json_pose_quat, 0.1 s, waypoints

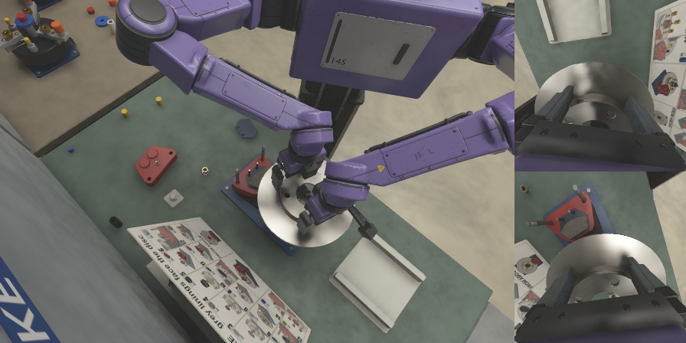R 357 -107 185, 0 1 -100, -61 80 1, 94. L 452 -33 187, 0 1 -100, 62 -78 -1, 94. Base. Camera 707 -172 888, -44 -4 -90, -18 98 5
{"right": {"position": [0.357, -0.107, 0.185], "rotation": [0.001, -0.320, 0.947, 0.004], "gripper": 0.094}, "left": {"position": [0.452, -0.033, 0.187], "rotation": [0.006, -0.944, -0.330, -0.003], "gripper": 0.094}, "base": [0.000, 0.000, 0.000]}

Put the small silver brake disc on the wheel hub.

{"right": {"position": [0.354, -0.112, 0.195], "rotation": [0.019, -0.322, 0.947, 0.005]}, "left": {"position": [0.436, -0.054, 0.192], "rotation": [-0.002, -0.936, -0.353, 0.010]}}
